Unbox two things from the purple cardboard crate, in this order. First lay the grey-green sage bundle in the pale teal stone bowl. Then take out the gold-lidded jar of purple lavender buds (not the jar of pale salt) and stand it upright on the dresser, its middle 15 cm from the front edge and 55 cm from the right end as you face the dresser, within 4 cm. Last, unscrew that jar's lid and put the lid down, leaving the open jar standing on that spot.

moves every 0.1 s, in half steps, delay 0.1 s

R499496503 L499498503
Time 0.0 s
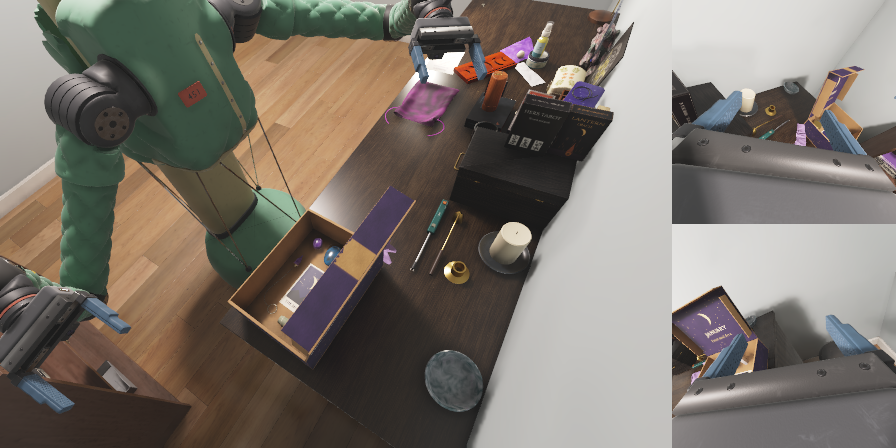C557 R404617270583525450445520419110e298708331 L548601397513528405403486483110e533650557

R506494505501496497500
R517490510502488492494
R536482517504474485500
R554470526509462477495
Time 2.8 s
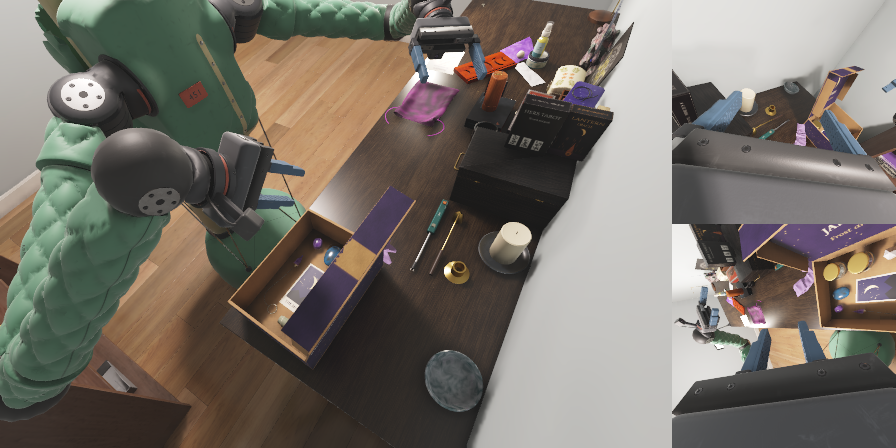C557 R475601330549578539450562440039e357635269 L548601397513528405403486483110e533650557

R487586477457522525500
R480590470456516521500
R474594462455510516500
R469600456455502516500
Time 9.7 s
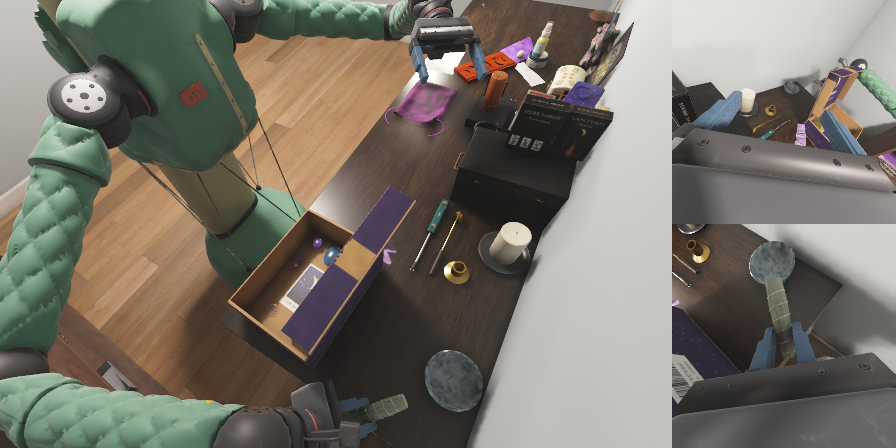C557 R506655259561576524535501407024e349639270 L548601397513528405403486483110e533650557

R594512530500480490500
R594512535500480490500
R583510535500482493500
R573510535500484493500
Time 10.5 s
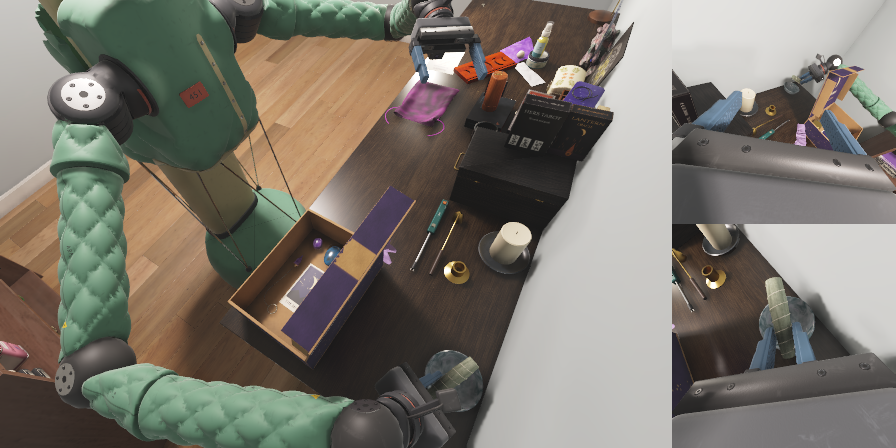C557 R532660269561571536553498415024e377648275 L548601397513528405403486483110e533650557

hold
hold
R506498505
R514502510499496498500
R522512514501494497500
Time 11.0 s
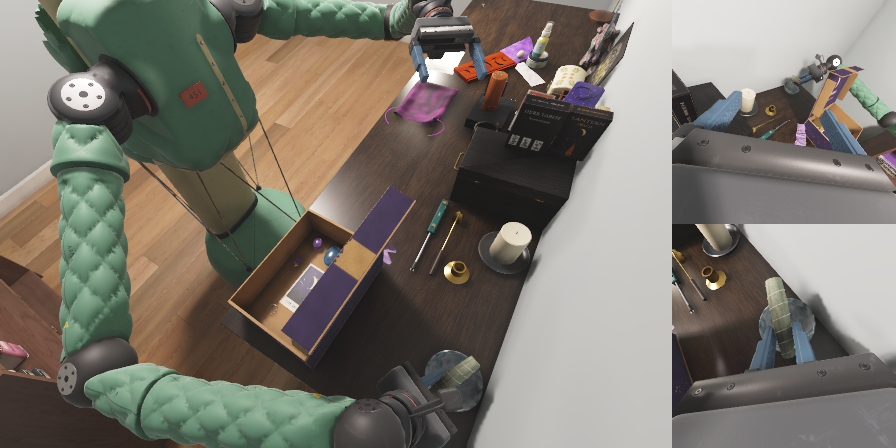C557 R533660269561571537554498416024e379648276 L548601397513528405403486483110e533650557

R523522516501496497500
R518532512
R510536508
R503536505
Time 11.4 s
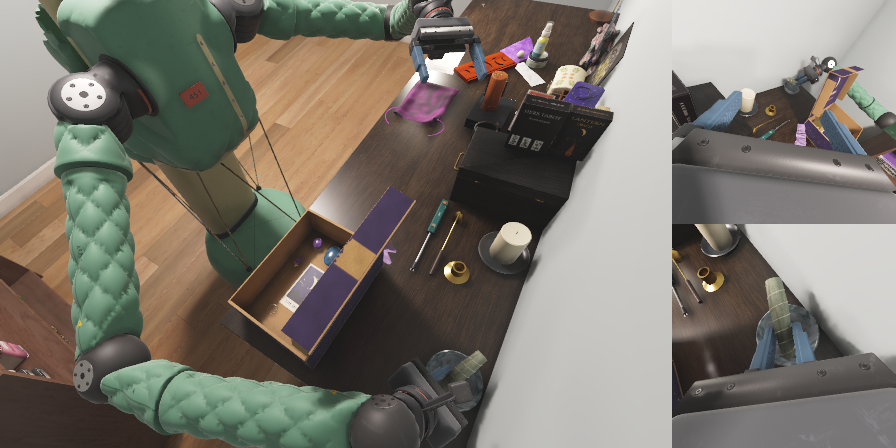C557 R538666272561570538556497417024e383651278 L548601397512528405403486483110e533650557

R499528503
R498518501
R498510501
hold
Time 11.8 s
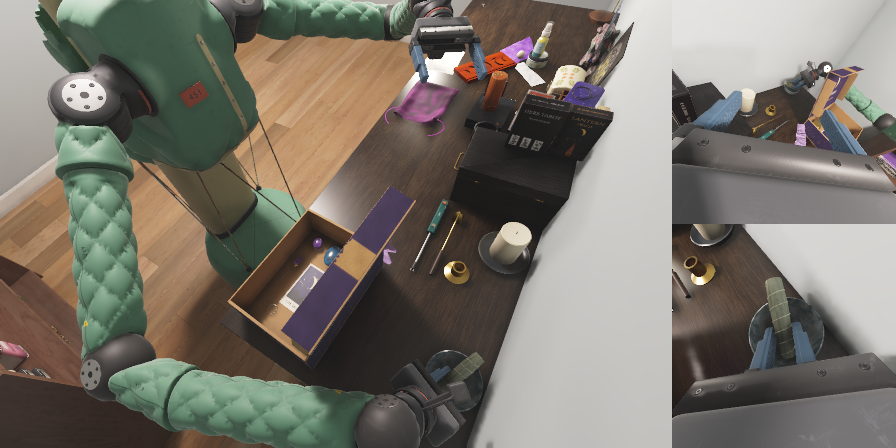C557 R538672272561570538556497417024e382653278 L548601397513528405403486483110e533650557

hold
hold
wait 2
R497496499
hold
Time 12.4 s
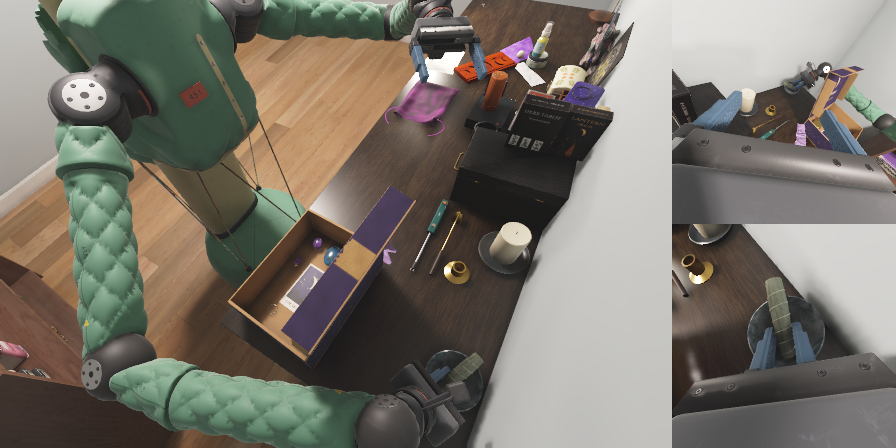C557 R538672272561570538556497417024e382653278 L548601397513528405403486483110e533650557

R497496499
R498496501500498500500
hold
R498496501500500500515
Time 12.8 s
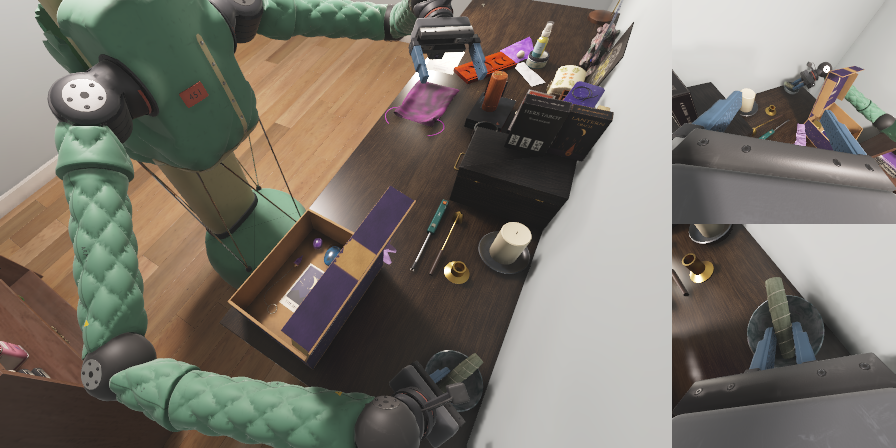C557 R538672272560570539557497418024e383653278 L548601397513528405403486483110e533650557

R498498501500500500512
hold
R498496501
hold
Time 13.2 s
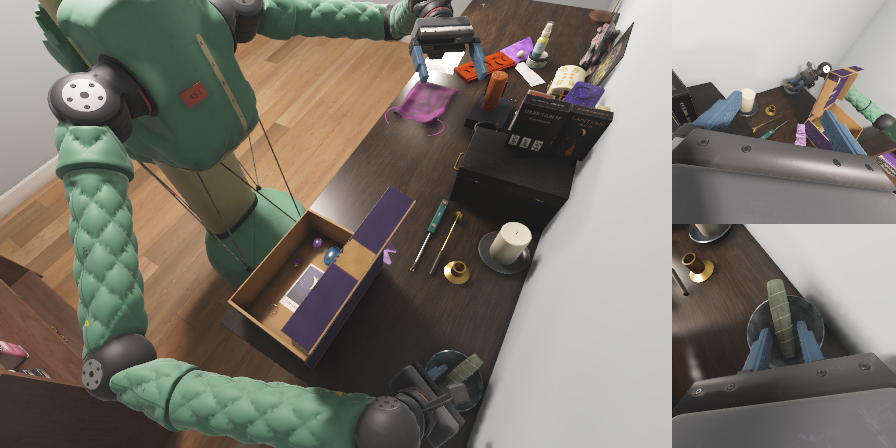C557 R538672272560570539557497418036e383653278 L548601397513528405403486483110e533650557

R496488501
R493478497
R489462495
R485450493
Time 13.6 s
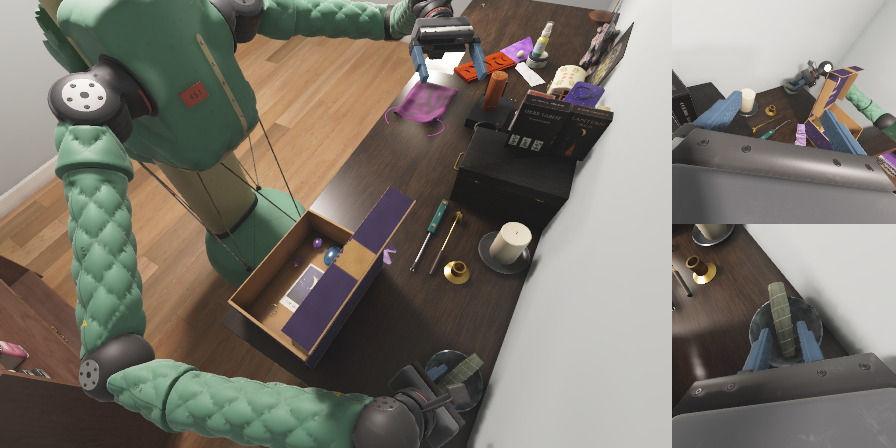C557 R537667271560570539556497418036e382652278 L548601397513528405403486483110e533650557

R482438491
R480434489
R484444491
R487458495
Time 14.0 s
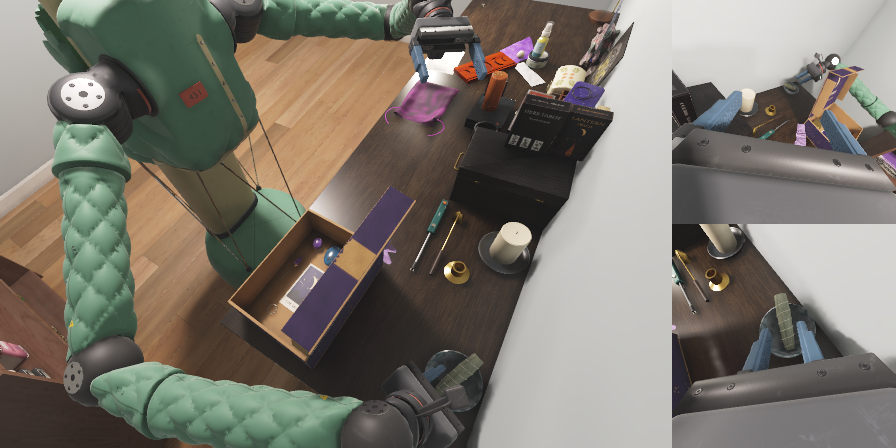C557 R533655269560570539557497418036e380647275 L548601397513528405403486483110e533650557

R493476497
R497490499
hold
hold
R495482503508504502500
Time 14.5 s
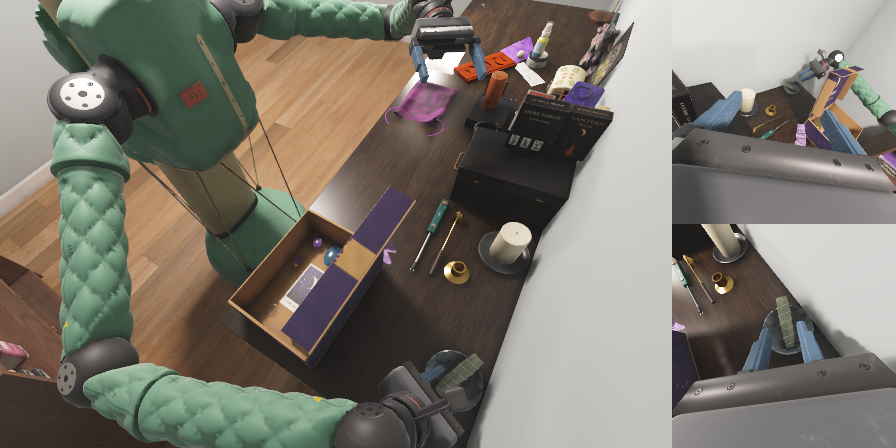C557 R533654269560570539557497418036e380646275 L548601397513528405403486483110e533650557

R495464506519508504504
R491436511532512507500
R488414518544514511503
R484394526552514515500
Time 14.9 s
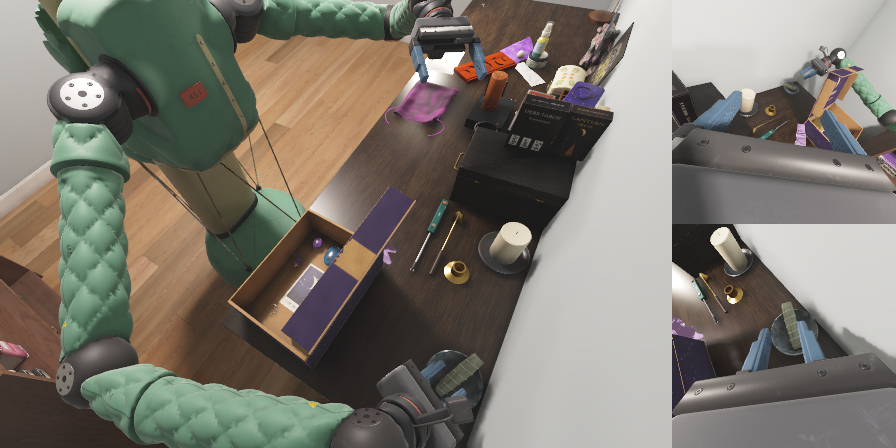C557 R532644270560565547550514415040e380643275 L548601397513528405403486483110e533650557

R481388532552514520500
R478384542550512524500
R478390552547508526500
R479396561543508531505
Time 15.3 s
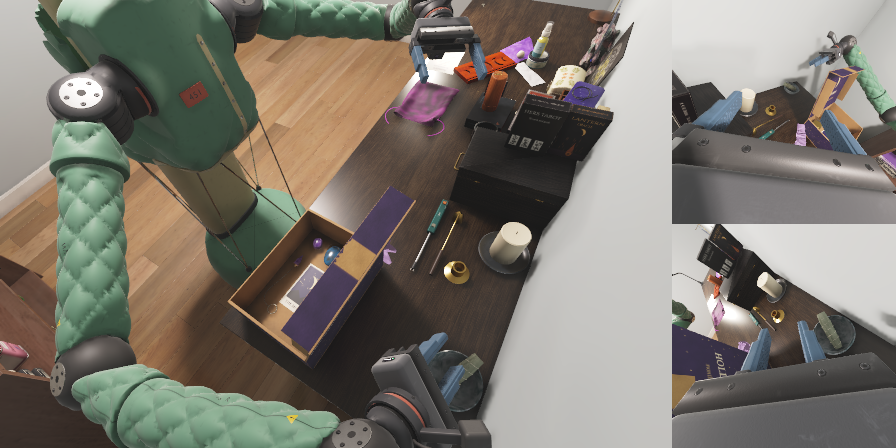C557 R528621278557553563537552423039e383638274 L548601397513528405403486483110e533650557

R481402567539508536504 L497500502500500500497
R483410575536508538500 L493512505504496499500
R486422578531510542500 L488528508509492499488
R489430586529512548500 L479552512513486498500
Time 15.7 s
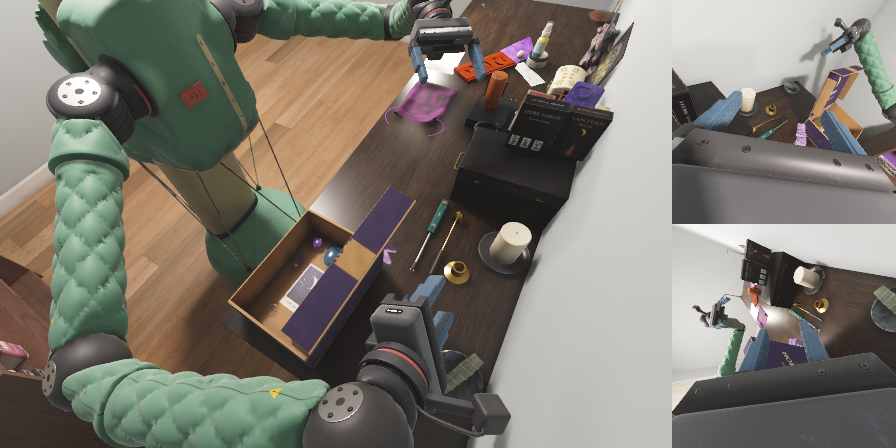C557 R524600294547547575510581442043e387630273 L547605398515531406403487480098e533650558

R493438585526514548500e533458502 L471574518517480496491
R497452587521514548500 L466586521515482490500
R499462586517516549504 L464588522510486483491
R503472588512520550500 L463588523505496479500
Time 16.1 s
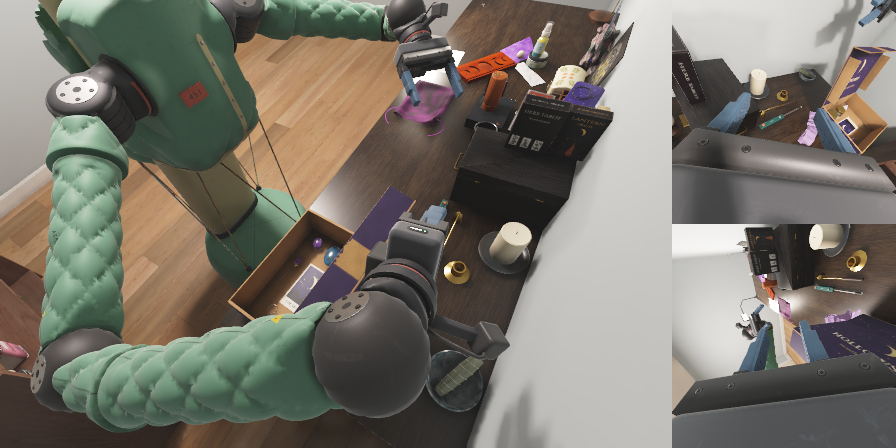C557 R523590311538550578477587456043e391621273 L542620401528538412405494468080e528655563

R503478585508524550505 L461588524500504478492e456530550
R503486585501526548500 L458584527496514481500e454514563
R500494585496528547500 L456582531497520485500e454498571
R499502583490532546500 L455580536499524491500e458478573
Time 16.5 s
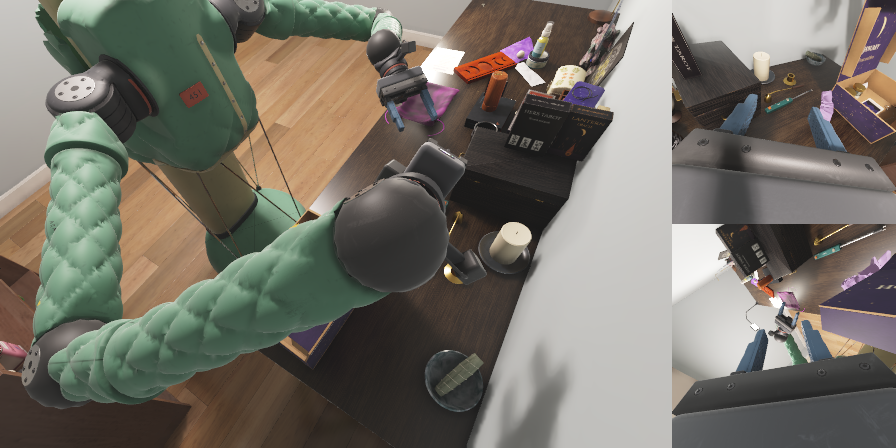C557 R524587329532559574440573467048e396611273 L533639406528534410404508473072e518658578

R497510580482534544503 L454580542500526500500e462458575
R493520575473536538500 L454576546501524509500e469444568
R488526571467538533500 L456570550505520514503
R482532561459536526500 L468554542506512515500
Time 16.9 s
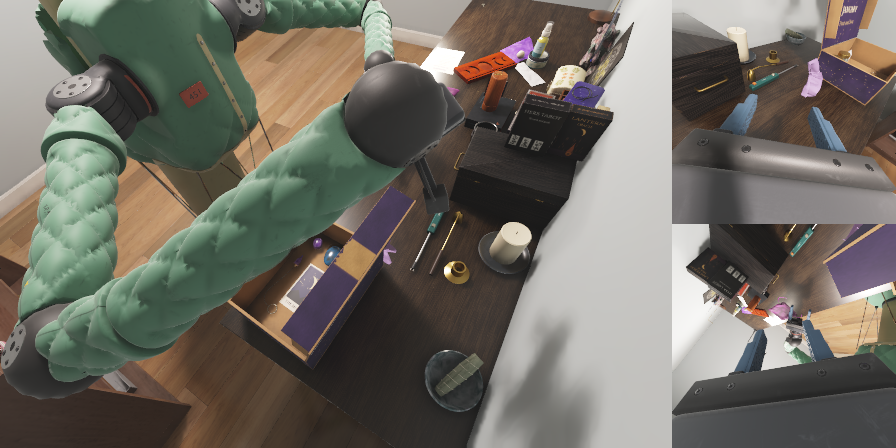C557 R524591346528579555414546477051e401596275 L524656415512534407401507490072e510646594

R478536552455532519503 L478534528505506511500
R472542541449528511500 L487516514502504506495
R467544533446520506500 L494502502501502502500
R460546523442512501500
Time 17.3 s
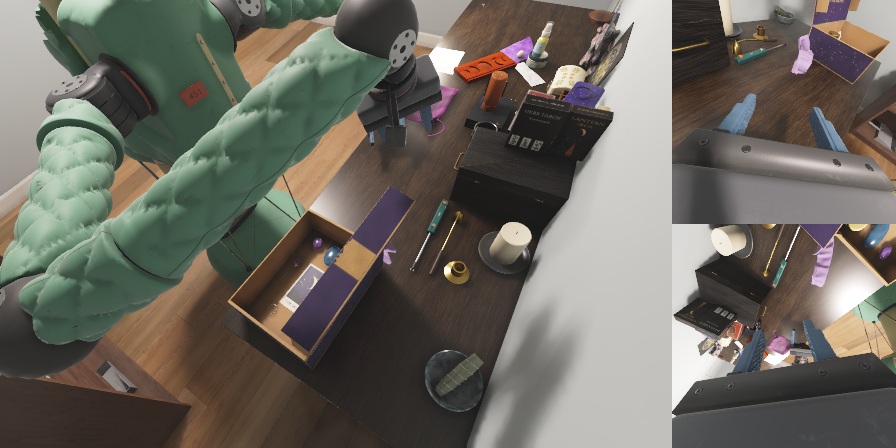C557 R518601358526596513405528485054e406582279 L520663421505537407400500494070e508642597

R455548516440504498500
R452548504443494498500 L497498499
R446550496444484500505
R442552489449474504500e498480504
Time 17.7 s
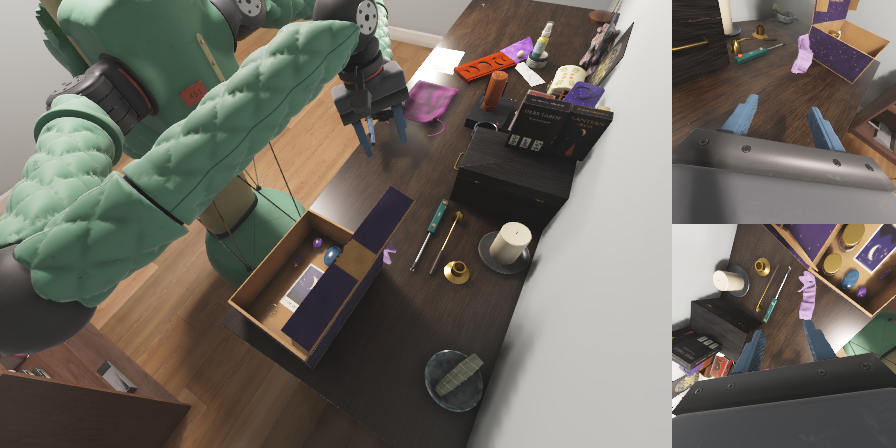C557 R510611360528593476406522475054e408574282 L520663421505537407400500495070e508642597

R439552482456468506500
R440552473464462511497
R439554464471458515500
R440556456482454520500
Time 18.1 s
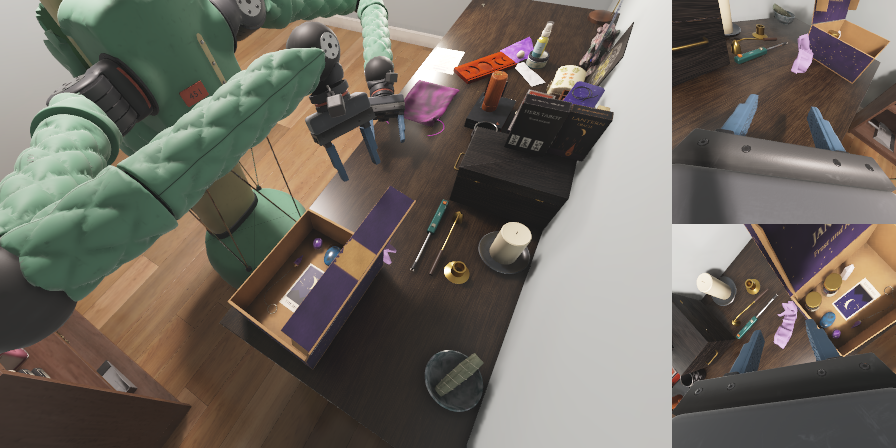C557 R498623355532584456415505447056e401574279 L520663421505537407400500495070e509642597

R441560446489450522500e412536461
R445560438497448517500e390546460
R450560430504444512500e364556458
R459554426508446504500e355562466
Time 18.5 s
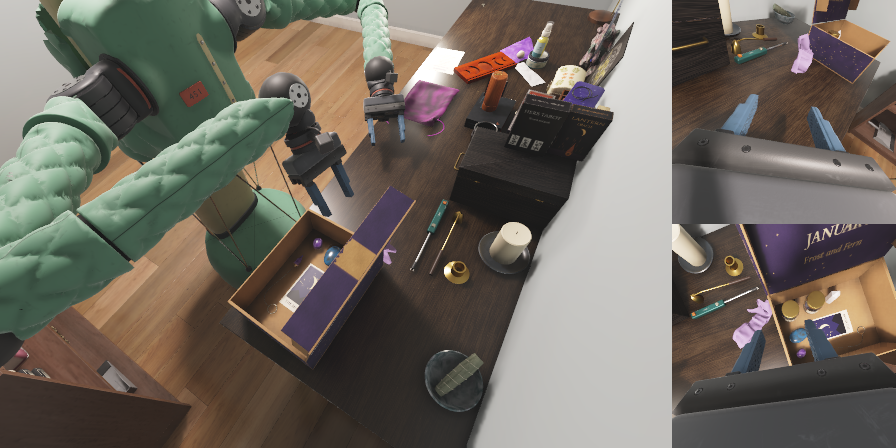C557 R486636343536586463442490419056e376583270 L520663421505537407400500495070e508642597

R468552422509448496500e346564475
R474546423509454489500
R480536429506460484500
R486524444503470483500 L498498501
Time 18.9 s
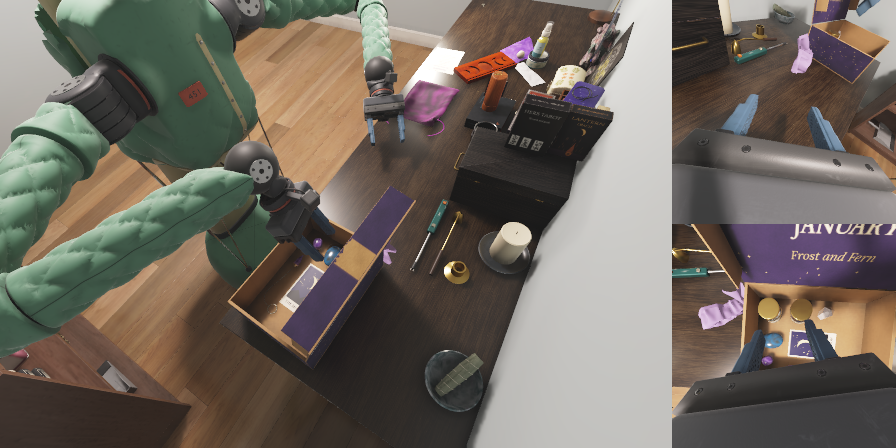C557 R480647327549586484474497403056e345595267 L520663421505537407400500494070e508642597

R489514464501482487500
R495504486501492494500
hold
hold
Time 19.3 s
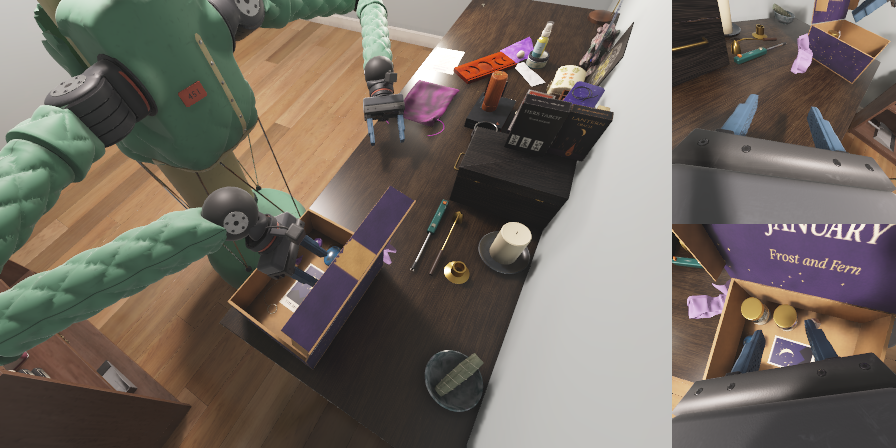C557 R478650320557582491486499401056e335599267 L520663420505537407400500495070e508642597

hold
R498496501
hold
L497496502
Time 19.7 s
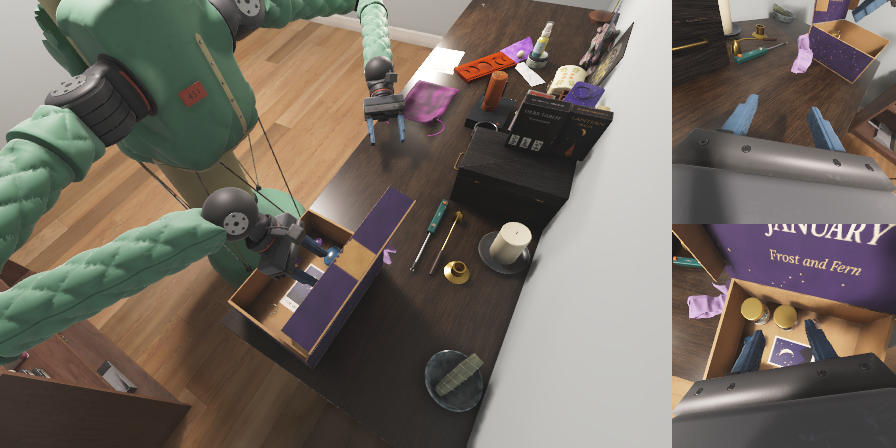C557 R478650320557582491486499401056e335599267 L520663421505537407400500495070e508642597

hold
L497496502
R498498501
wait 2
R503506501
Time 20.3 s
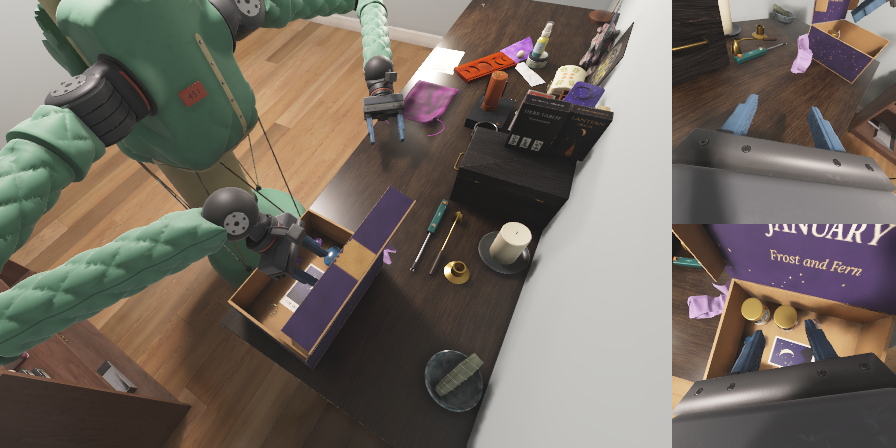C557 R478650320557582491486499401056e335599267 L520663421505537407400500494070e508641598

R507516500
R513532498502500499500
R519542496e524510496
R524546496
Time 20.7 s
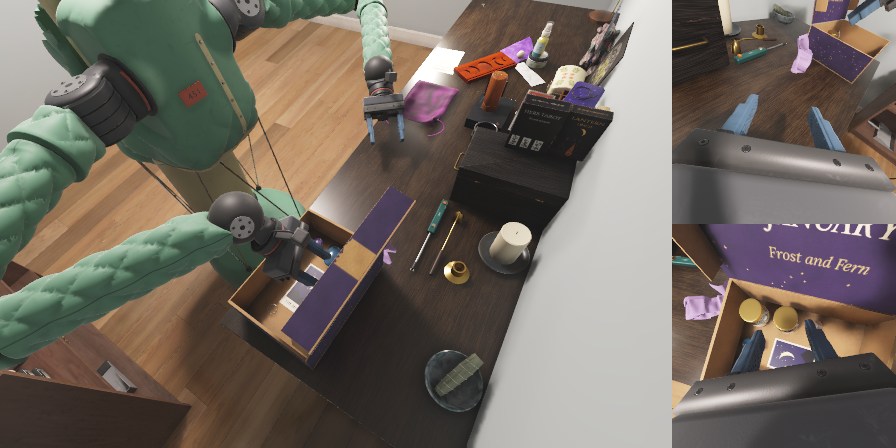C557 R481656320557582492486500401056e339601267 L520663421505537407400500494070e508642597

R525540497
R522536500
R519528499
R511516498
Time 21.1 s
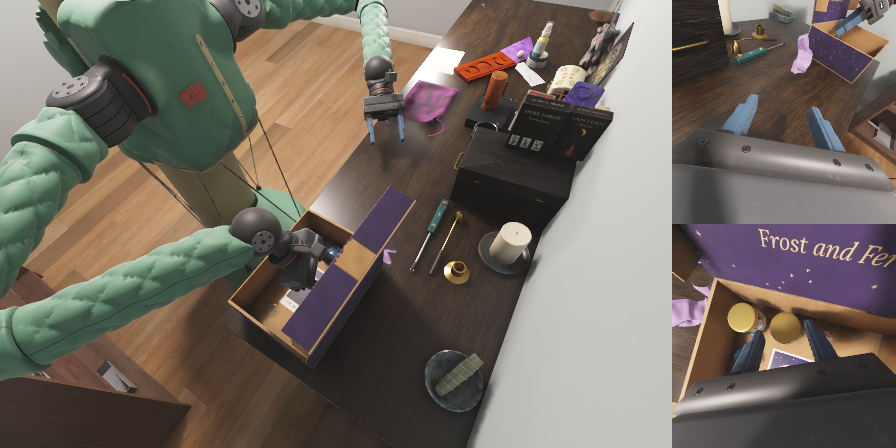C557 R486665319557582492486500401056e344603266 L520663421505537407400500495070e508642597

R506510498
hold
hold
R498496501500498500483
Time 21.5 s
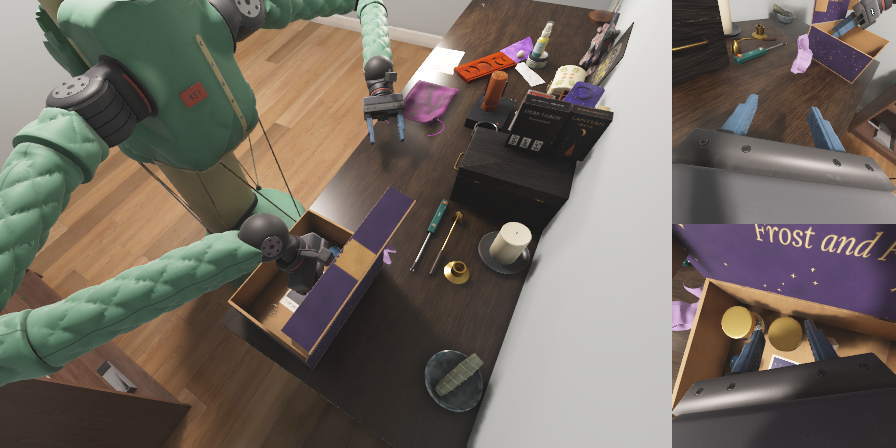C557 R488667319557582492486500401056e345604266 L520663421505537407400500494070e508642598

hold
hold
hold
R497498499500500500493
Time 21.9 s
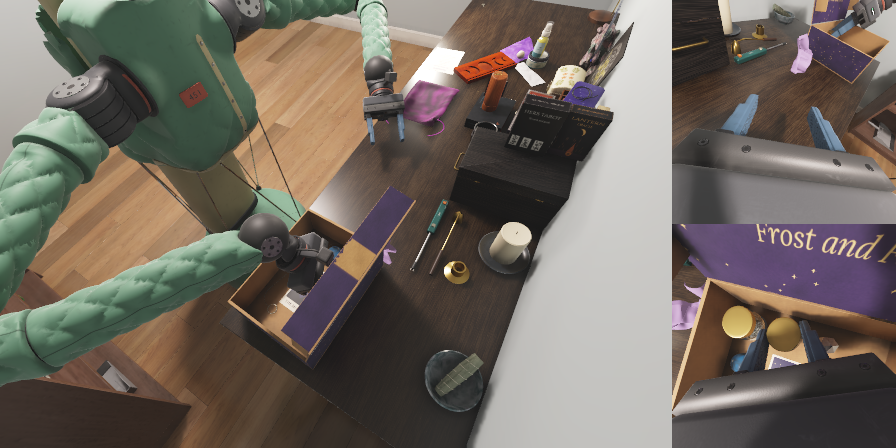C557 R488666319557582492487500401043e345604266 L520663421505537407400500495070e508642598

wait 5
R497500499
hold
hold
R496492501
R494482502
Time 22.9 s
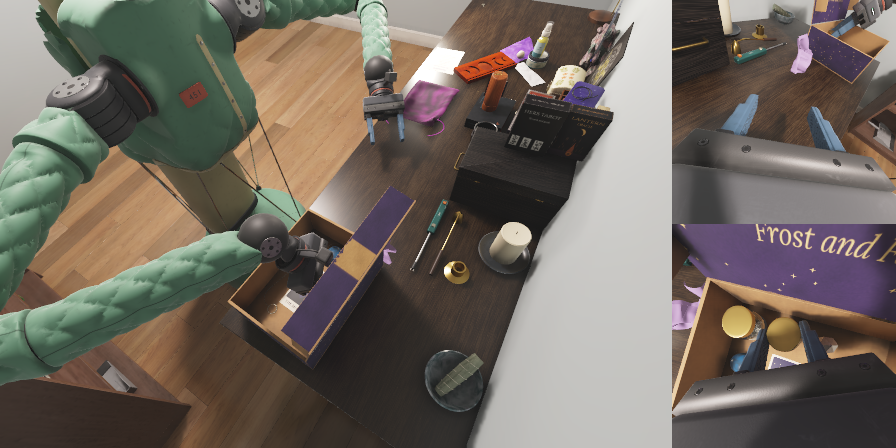C557 R487666319557582492487500401043e345604266 L520663421505537407400500495070e508642597

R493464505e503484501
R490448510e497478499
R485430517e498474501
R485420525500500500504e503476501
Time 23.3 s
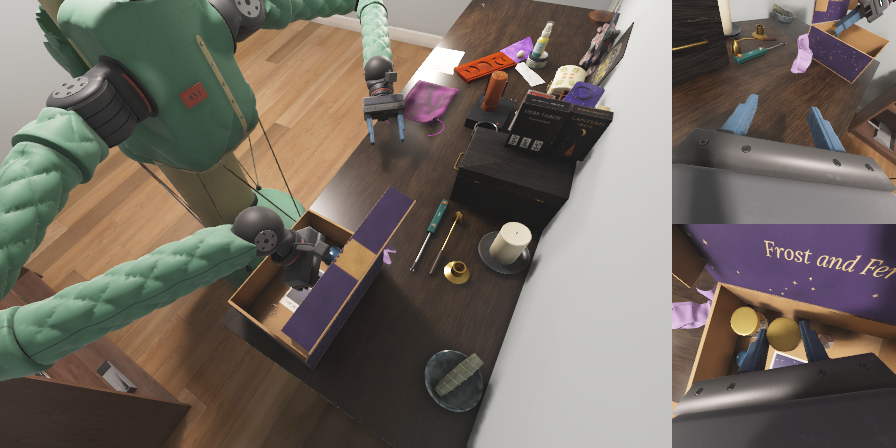C557 R486656321557582493487500401044e343600267 L520663421505537407400500495070e508642598

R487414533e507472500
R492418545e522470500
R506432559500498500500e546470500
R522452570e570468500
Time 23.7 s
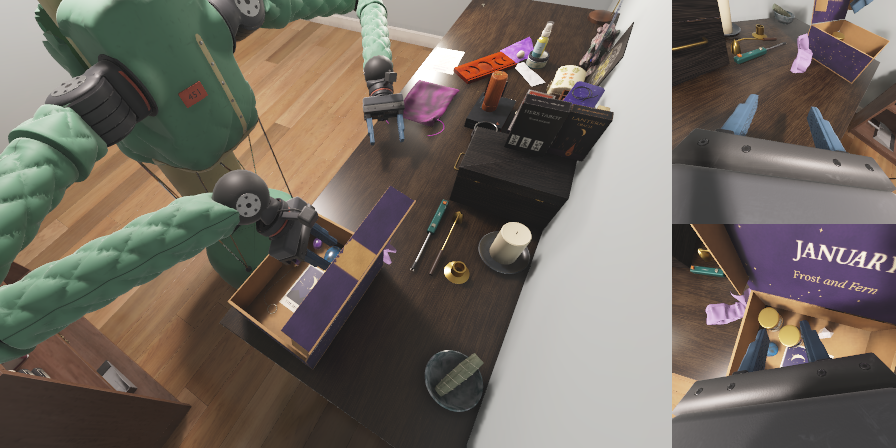C557 R485640330557582493487500401044e347593267 L520663421505537407400500494070e508642597

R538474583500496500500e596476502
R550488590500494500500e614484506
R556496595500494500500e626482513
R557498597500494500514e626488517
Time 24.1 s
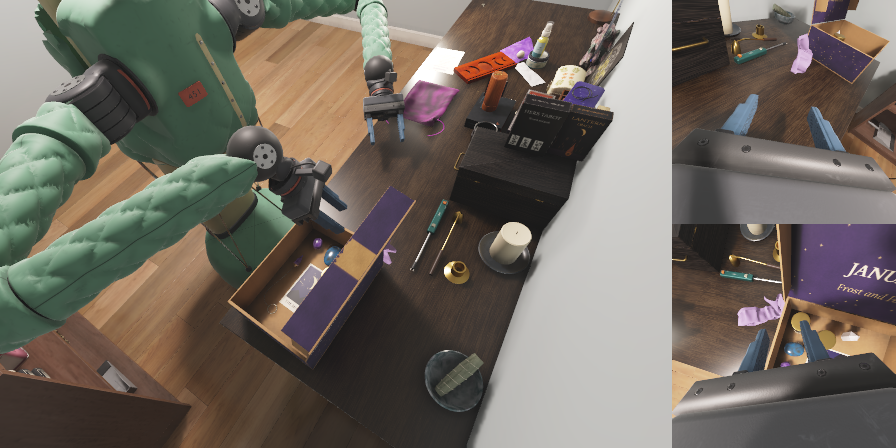C557 R495637349557582494490500400037e369588268 L520663421505537407400500495070e508642597

R554496596501494497500e622486525
R552498593501494497494
R552502593500494500500
R548510591500494500500e615502540
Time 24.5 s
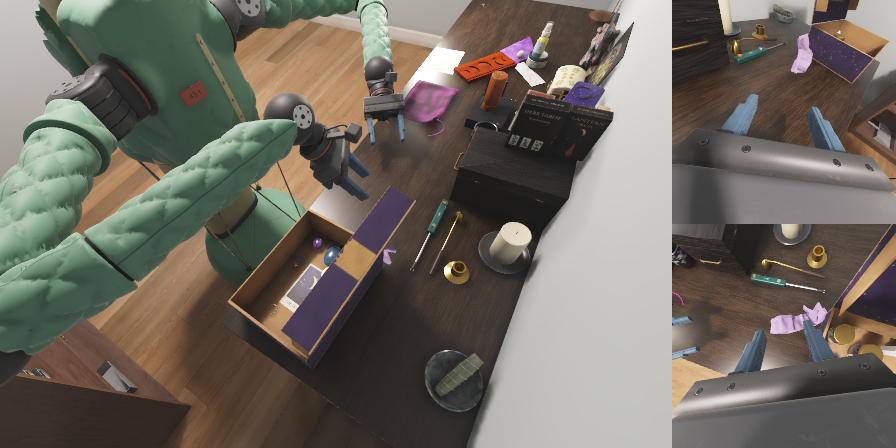C557 R506637367557582497494500400052e395585275 L520663421505537407400500494070e508642598

R544522589e605504539
R539536588502496499500e603520543
R486488476500500500500e474502487
Re437494473
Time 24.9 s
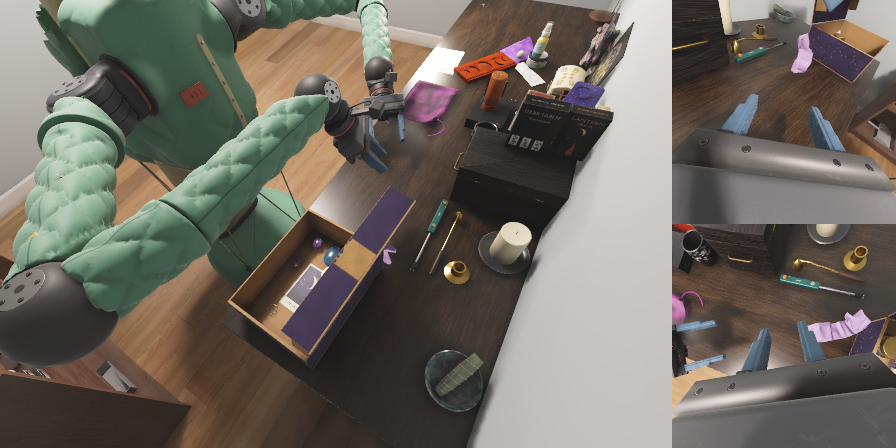C557 R515643384557582499498500400038e407585279 L520663421505537407400500494070e508642597

hold
R498498504
R503498501
R498498497500502500505 L501500502
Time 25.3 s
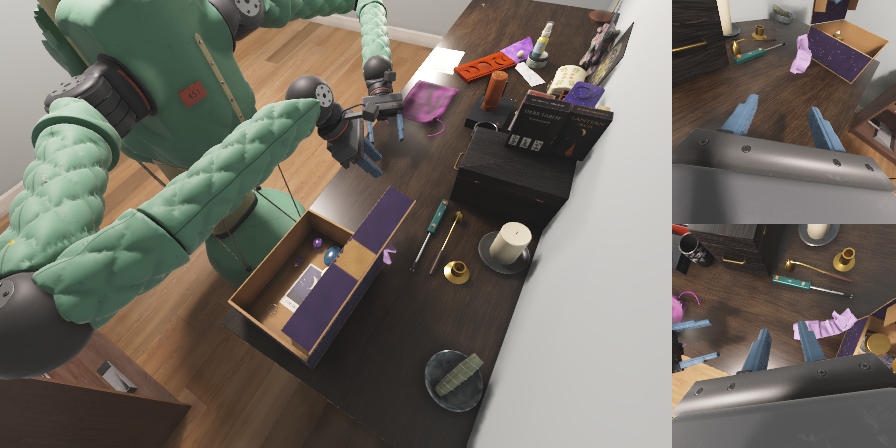C557 R511638377557582498496500400038e404585278 L520663421505537407400500494070e508642598

R488498486 L497496499
R479498476500502500503
R468500461500504500500
R458502446500508500506e441510478
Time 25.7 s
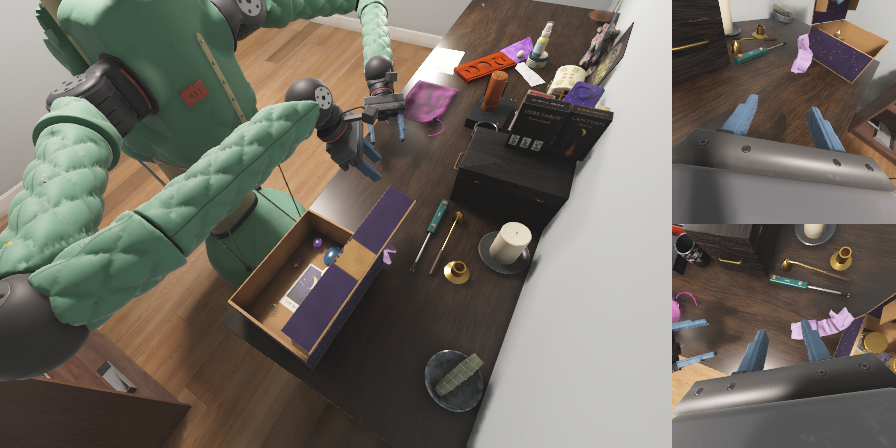C557 R509639373557582497495500400046e397586275 L520663421505537407400500495070e508642597

R447504430500510500500e417510472
R439504418500510500504e404514474
R434504412500512500500e390518471
R434506412500512500500e389518477
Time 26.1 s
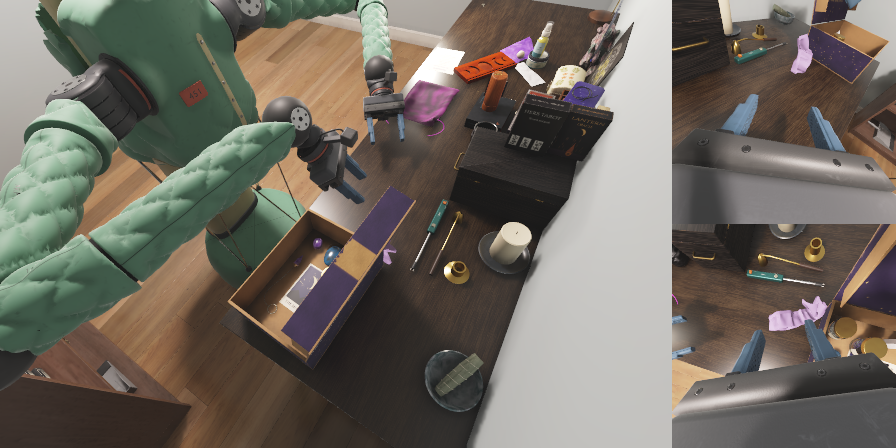C557 R497640357557582493488500401056e377588269 L520663421505537407400500495070e508641598

R434510412500512500500
R437516415500512500500
R439524418500512500500
R446528428498510501500e414520499
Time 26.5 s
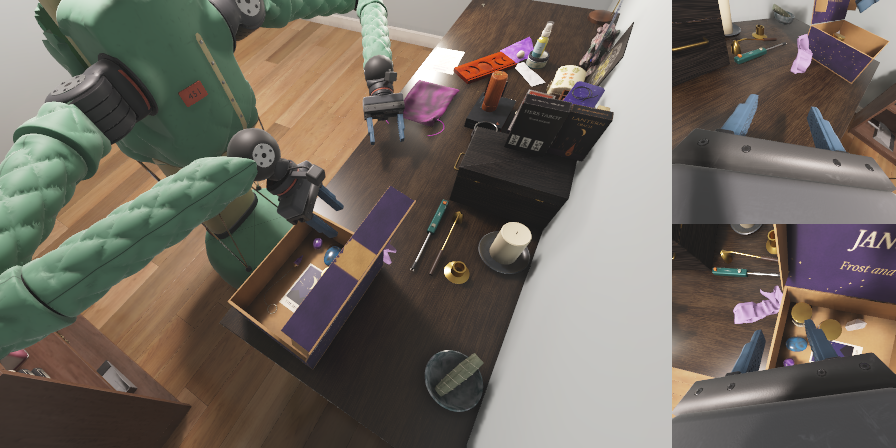C557 R484643339556582488479500402056e352594267 L520663421505537407400500495070e508641598

R454528440498508501500
R465524456500506500500
R477520470500506500500
R486510483
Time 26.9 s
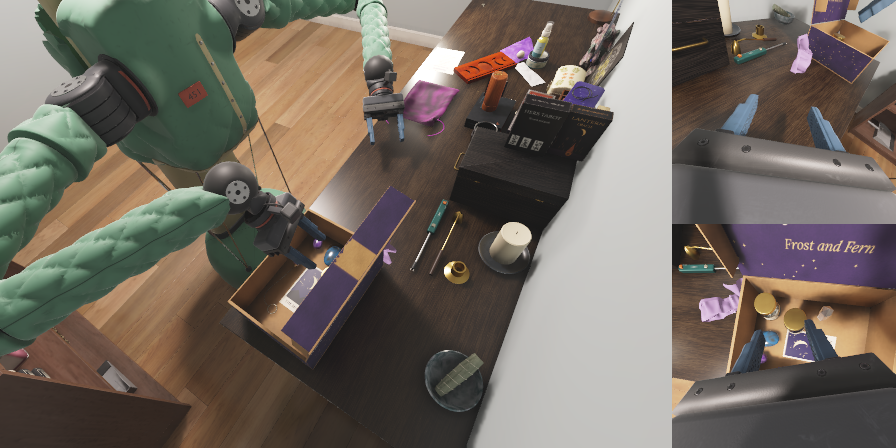C557 R475649327555582485473500404056e339597267 L520663421505537407400500495070e508642598

R494502495
R497500499
hold
hold
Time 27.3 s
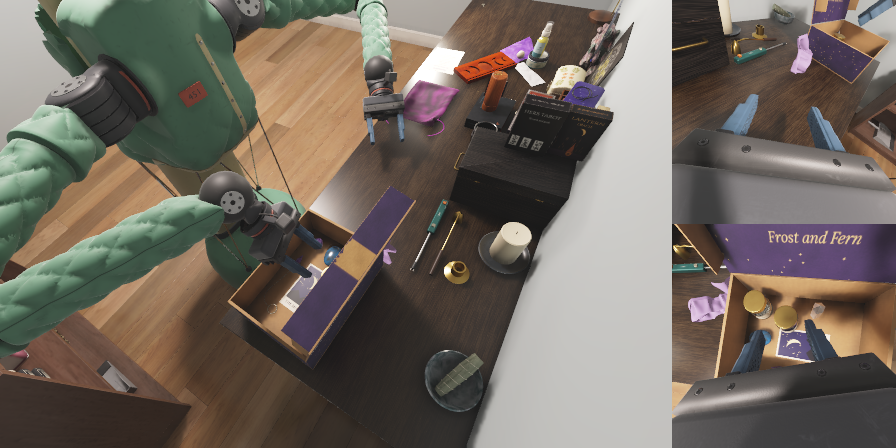C557 R474650325555582484472500404056e337598267 L520663421505537407400500495070e508642597

hold
R498496501
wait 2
R503506501
R507516500
R512532496
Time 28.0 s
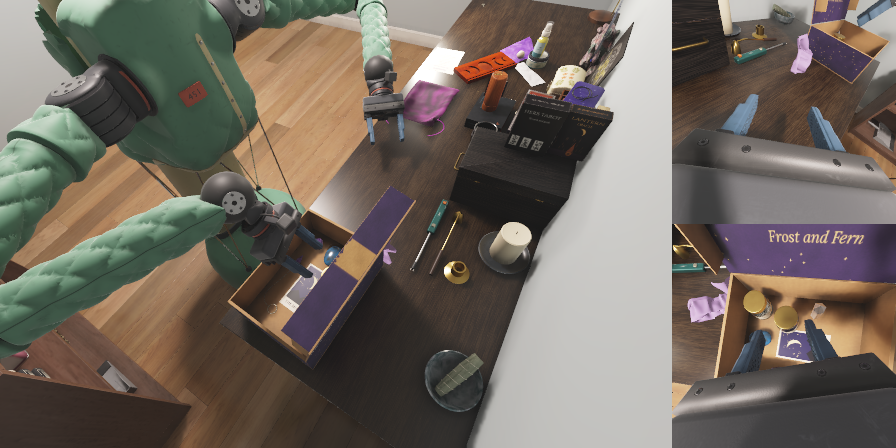C557 R476653325555582484473500404056e339599267 L520663421505537407400500494070e508642598

R517540493
R522544492e529514497
R524542493e535510498
R521534495502500499500
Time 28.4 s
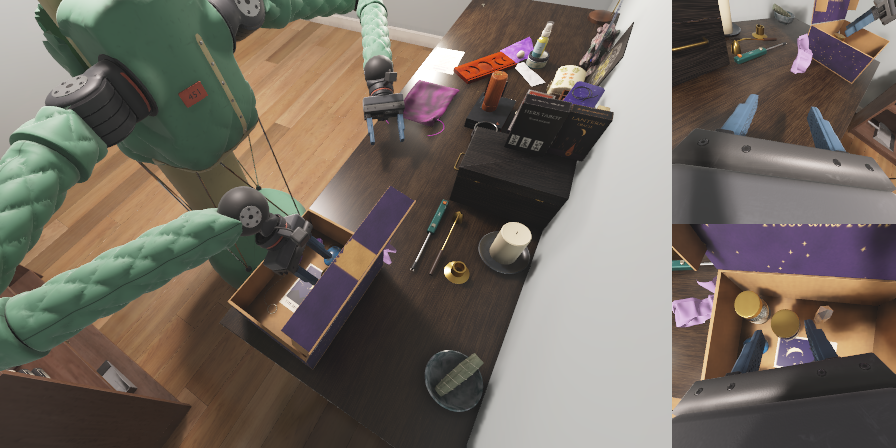C557 R480662324555582484473500404056e344601266 L520663421505537407400500494070e508642598

R517526496
R511516498
R504508499
hold
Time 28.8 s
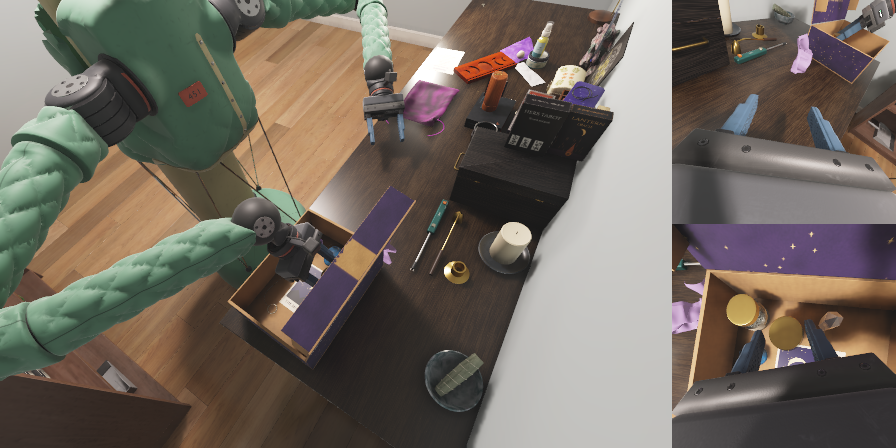C557 R483666323555582485472500404056e346603266 L520663421505537407400500494070e508641598

hold
R500498500500500500480
hold
hold
hold
